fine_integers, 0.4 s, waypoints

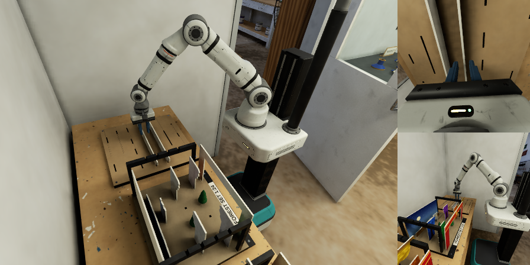R 553 -242 86, 0 1 -100, 100 -5 0, 26. Base. Camera 776 646 816, -41 -66 -63, -87 49 6
55271,-24206,8629,-22666,-21639,-68,2556,0,0,0

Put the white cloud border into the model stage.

55328,-24302,2930,-22712,-21682,7,2556,13,1,0
